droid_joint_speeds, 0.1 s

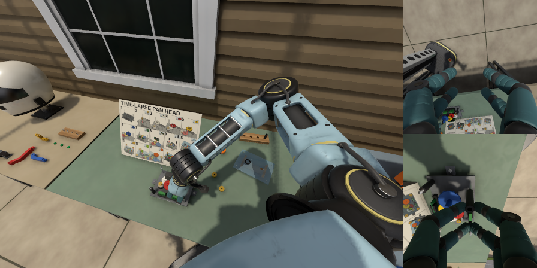R joints 89 38 -115 130 -120 63 145, 342 -63 126, 17 16 -97, -70 72 0, 8, tips 19 -12 131, 19 13 131, -19 6 128, -19 -6 128. L joints 95 120 -67 126 -75 113 44, 236 473 371, 0 0 -100, 82 57 0, 40, tips 19 28 131, 19 -28 131, -19 -28 131, -19 27 131. Torso joints 797. Base. Head -30 48. Camera 120 -38 676, 58 -34 -74, -50 -87 0

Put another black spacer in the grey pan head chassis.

[0.00, 0.00, 0.00, 0.00, 0.00, 0.00, 0.00, 1.00, 0.000, 0.000, 0.000, 0.000, 0.000, 0.000, 0.000, 0.000, 0.000, 0.000, 0.000, 0.000, 0.00, 0.00, 0.00, 0.00, 0.00, 0.00, 0.00, 0.64, 0.000, 0.000, 0.000, 0.000, 0.000, 0.000, 0.000, 0.000, 0.000, 0.000, 0.000, 0.000, 0.000, 0.000, 0.000, 0.00, 0.00, 0.00]
